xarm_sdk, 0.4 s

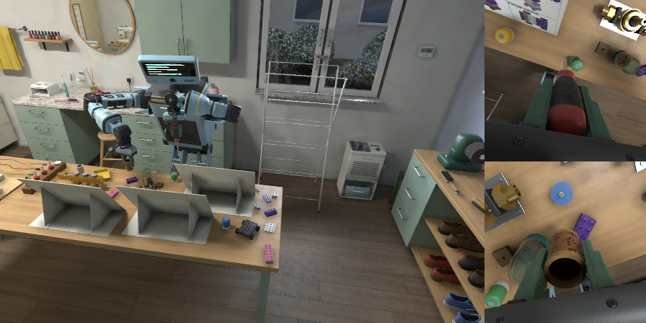R 470 -153 146, 0 1 -100, -11 -99 -1, 38. L 405 135 353, -1 0 -100, 21 -98 0, 29. Base. Camera 1727 797 1057, -84 -18 -52, -23 97 3
right.set_servo_cartesian([470.3, -152.8, 146.4, -179.7, -0.2, -6.6])
right.set_gripper_position(290)
left.set_servo_cartesian([405.3, 134.8, 353.0, -179.8, 0.3, 11.9])
left.set_gripper_position(223)
base.move(0.0, 0.0, 0.0)

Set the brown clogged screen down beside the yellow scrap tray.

right.set_servo_cartesian([438.7, -211.0, 120.5, -179.6, -0.1, -11.2])
right.set_gripper_position(260)
left.set_servo_cartesian([405.2, 135.0, 352.8, -179.8, 0.3, 11.9])
left.set_gripper_position(0)
base.move(0.0, 0.1, 0.0)
